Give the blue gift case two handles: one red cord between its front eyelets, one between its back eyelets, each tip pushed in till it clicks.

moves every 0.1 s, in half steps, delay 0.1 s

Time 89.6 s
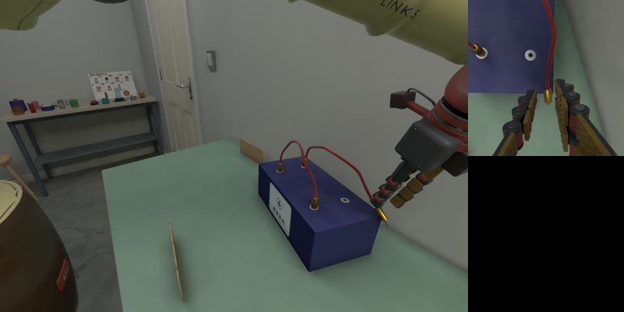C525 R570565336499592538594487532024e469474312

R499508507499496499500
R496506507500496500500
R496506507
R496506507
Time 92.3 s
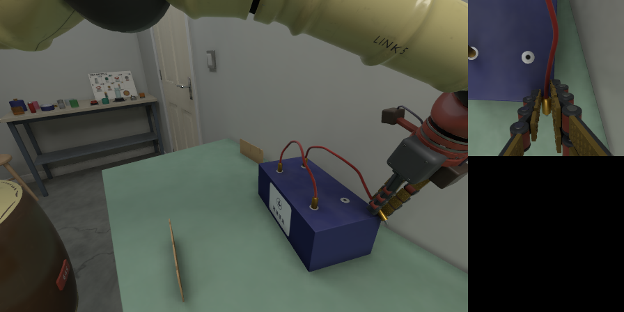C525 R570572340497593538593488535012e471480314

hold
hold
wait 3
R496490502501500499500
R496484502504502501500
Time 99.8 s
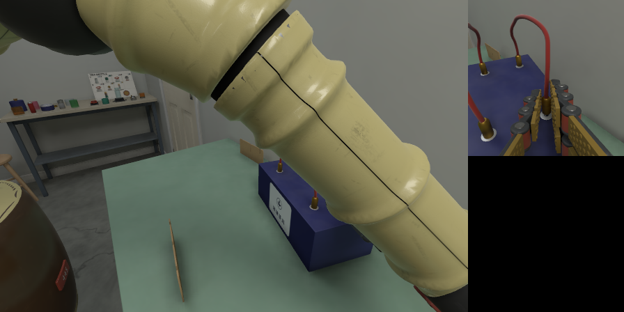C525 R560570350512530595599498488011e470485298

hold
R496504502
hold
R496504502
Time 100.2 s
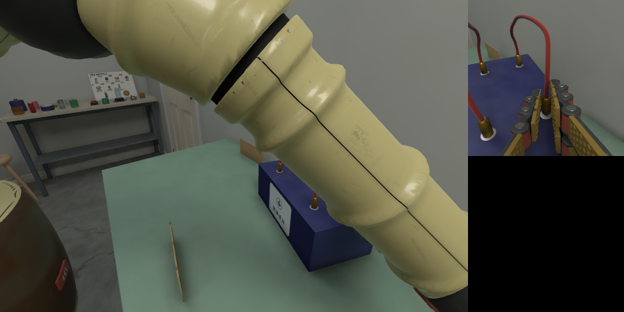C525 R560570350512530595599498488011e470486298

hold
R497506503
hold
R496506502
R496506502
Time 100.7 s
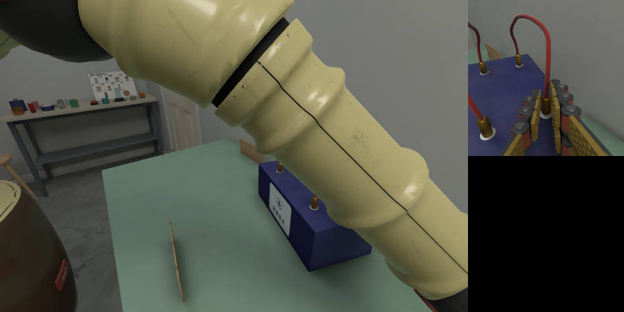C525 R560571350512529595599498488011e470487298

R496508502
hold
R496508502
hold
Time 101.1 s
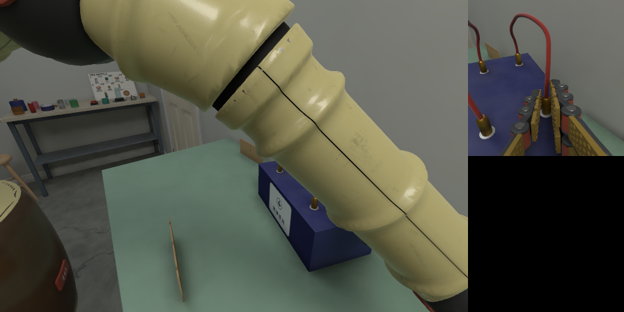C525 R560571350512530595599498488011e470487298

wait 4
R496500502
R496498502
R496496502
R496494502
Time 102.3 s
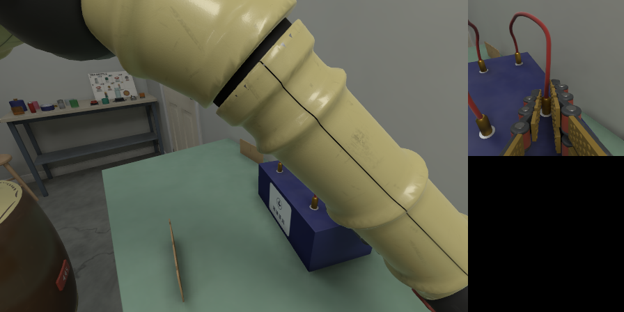C525 R560571350512530595599498488011e470486298

hold
hold
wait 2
R497494500503500500520
hold
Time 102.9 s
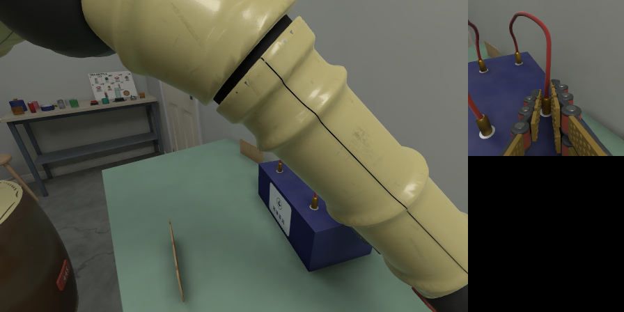C525 R560571350512530595599498488011e470486298

hold
hold
R496500502
hold
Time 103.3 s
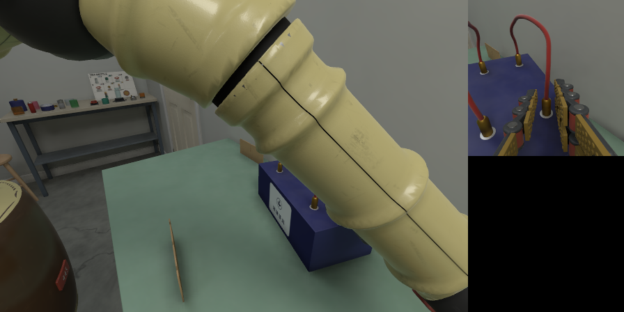C525 R560571350512529595599498488028e470486298

R496496496
R494492486
R493486475
R493482469500500500503
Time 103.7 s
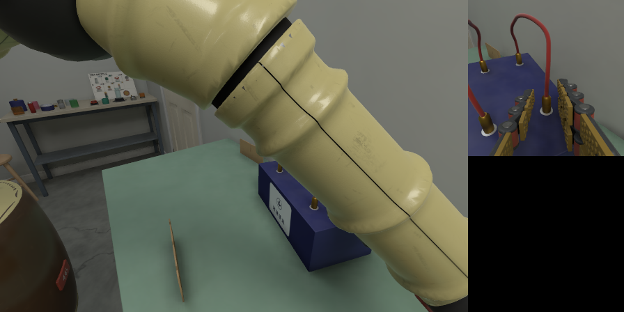C525 R559571348512529595599498488032e470486297

R492478465
R490474461497500500509
R489468462494502500500
R487460464494502500518
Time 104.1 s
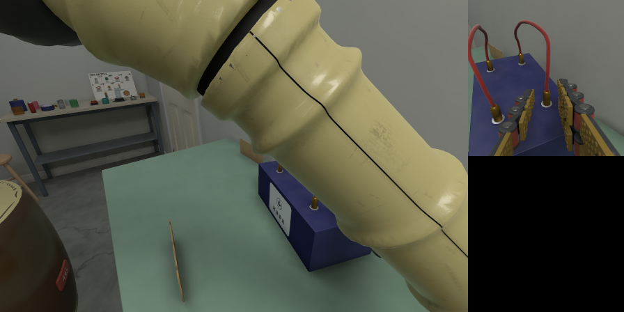C525 R558566339513531594599499487034e467482292

R486454468493502502500
R485450469490502502518
R485448472489502503500
R481448474489502503514
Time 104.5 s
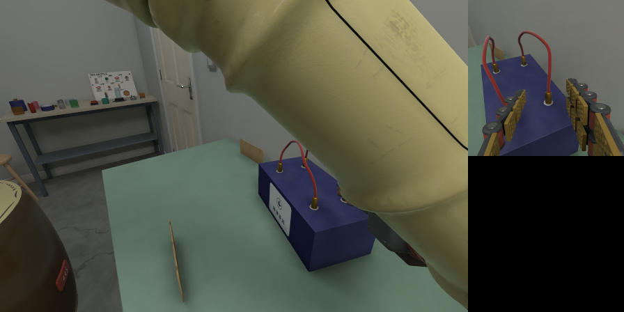C525 R556558333514536592599499485059e464474290

R478452477490502502500
R478452477489502500517
R475454477490502502500
R474452478490502502517
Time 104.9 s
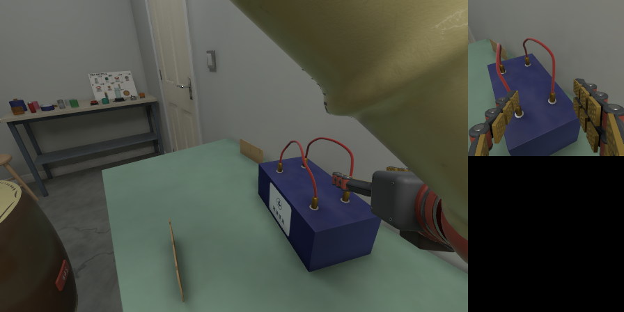C525 R552548328516543589599499483079e457459289

R471454478489502503500
R471454478490502502518
R471460481490500502500
R474466484493500502509
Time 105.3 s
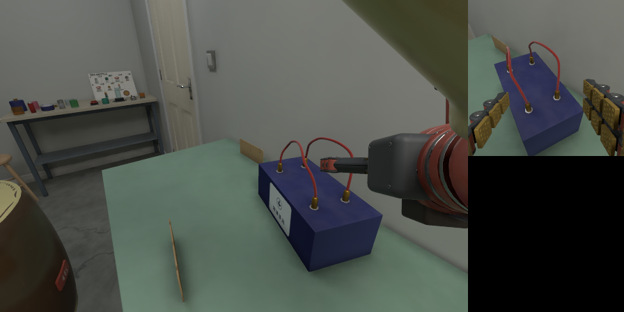C525 R547540323517549586598499481101e451449289

R480470489493500502500
R481476491496500502506
R483480495496500502500
R487484496
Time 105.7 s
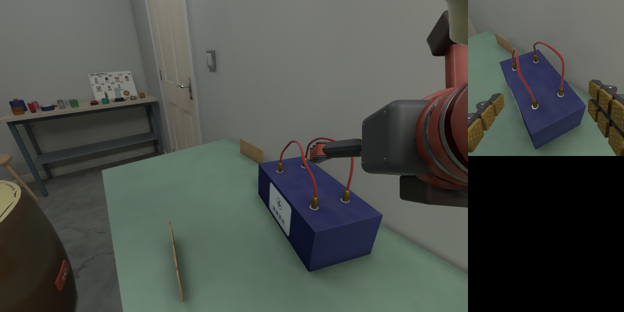C525 R543536321517552584598499481109e447444289

R493488499497500500500
hold
hold
hold
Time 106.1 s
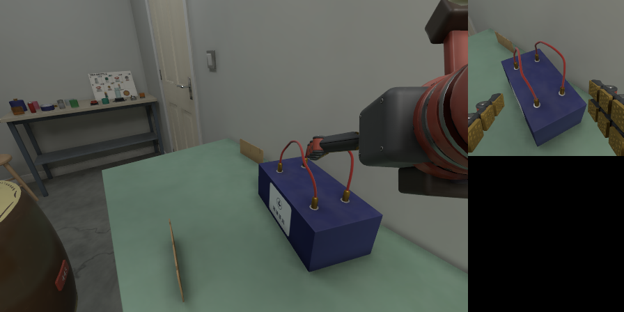C525 R543535320517553583598499481109e446443289

R496496502
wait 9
R497494506497500500503
R499492510494498500494
R499488516490496502500
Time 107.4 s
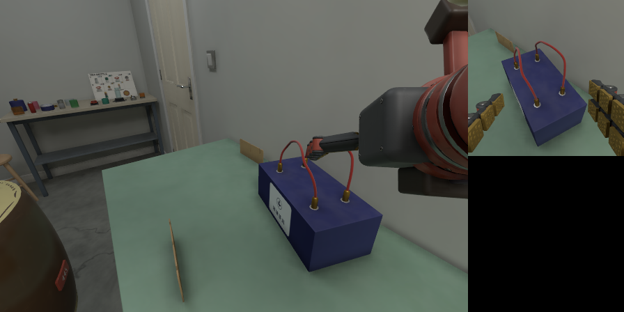C525 R543535321516554583598499481109e446443290

R499486518487494502488
R501484525482494502500
R502484530479492502480
R503482535477492501500
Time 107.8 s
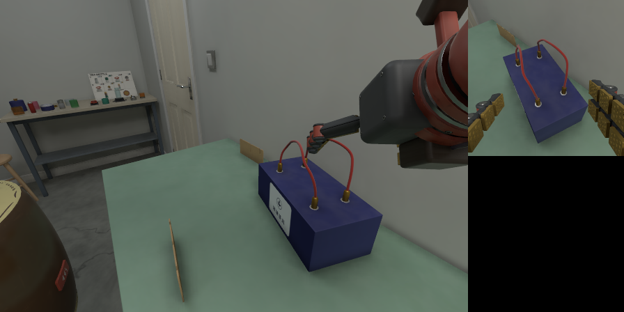C525 R543533324513561578599499484107e445440293

R503482535477492501487
R503484538476492502500
R504488539477492504492
R503490541477492504500
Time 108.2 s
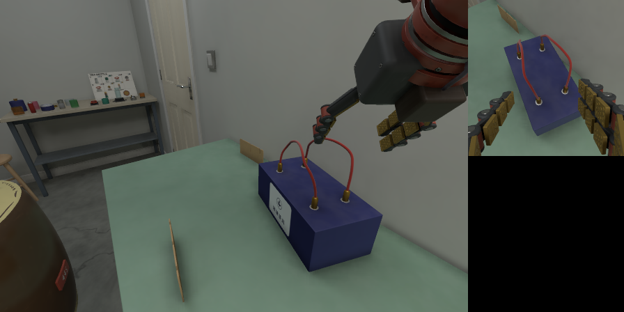C525 R544530332507574567600499491085e445437302

R502490542477492501493
R500490544477492501500
R500490544477492501494
R500492547476492499500
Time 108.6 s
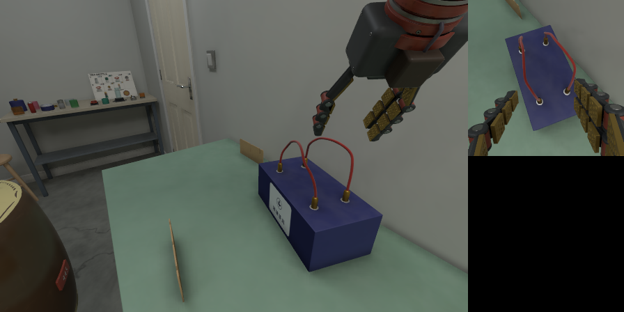C525 R545529339503583556600499496076e445436308

R503494549476492499494
R500496552476492499500
R502498554476492499493
R501500558476492499500
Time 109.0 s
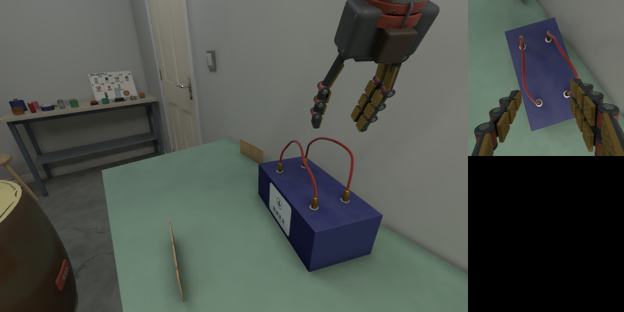C525 R546529350500592540600499502066e446436319

R501500564476492499493
R502502568477492498500
R504502572477492498495
R504506572477492498500
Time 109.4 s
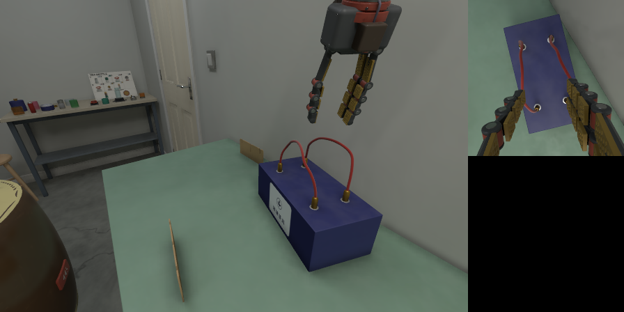C525 R547529363499597525600499508056e447439330

R501506572479492497496
R500508568481494496500
R499508565484494496496
R501510558486494498500
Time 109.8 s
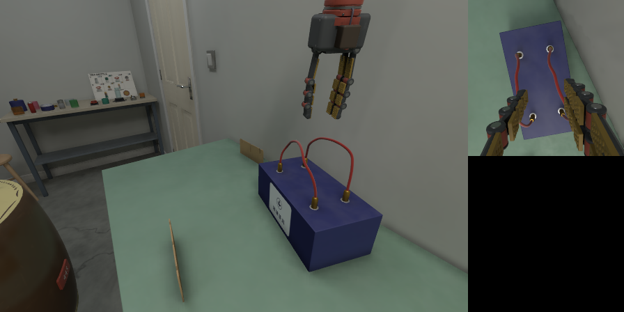C525 R548531378499599510599499513049e449445342

R499512551487496499500
R497520547490496499500
R497530544493496499497
R496542540
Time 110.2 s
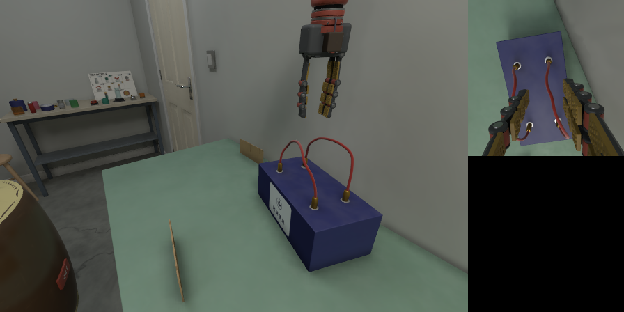C525 R548534388500600502599500516046e451450348

R496554534499498499500
R498560520499498499500
R502560510499498499496
R501560501
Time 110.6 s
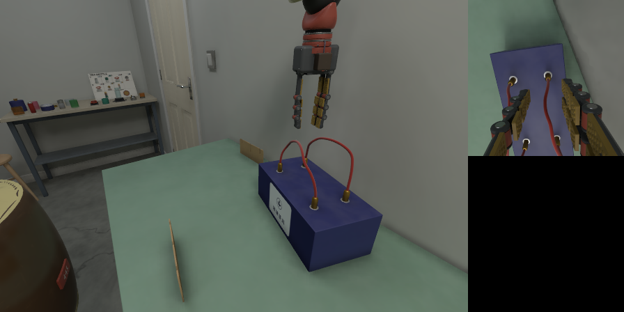C525 R548547395500600499598500518042e453457354

R501560499
R500554497
R500546497
R497540497
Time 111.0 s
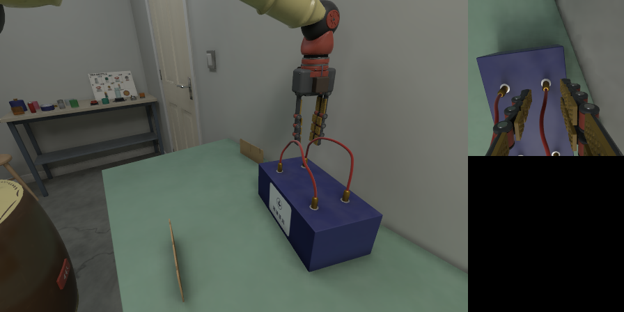C525 R549559396500600499598500518039e455462355

R497532497501500499503
R497524497
R498516496
hold
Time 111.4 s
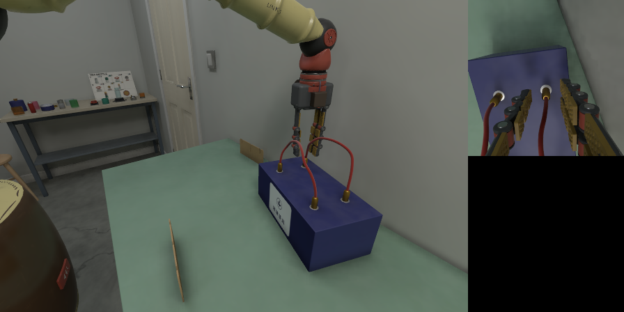C525 R549566396501600499598499518039e456464355

R497500497500500500503
R497496497500500500496
hold
hold
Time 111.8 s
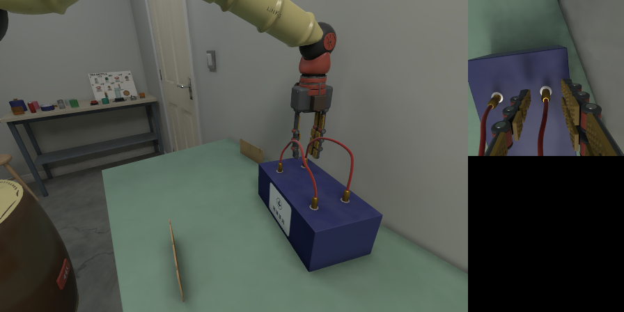C525 R549567396501600499598499518042e456464356

hold
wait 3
R500496494
hold
hold
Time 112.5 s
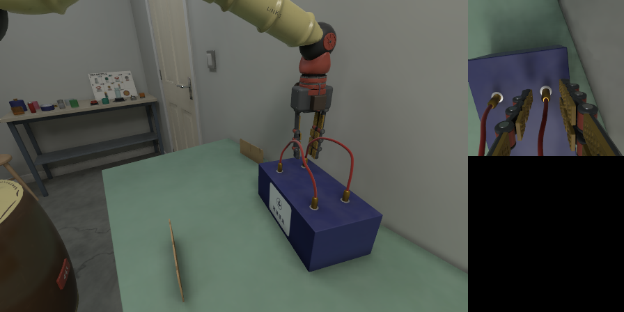C525 R549567395501600499598499518037e457465355

hold
R497498497500500500489
R497502497500500500487
R497506497
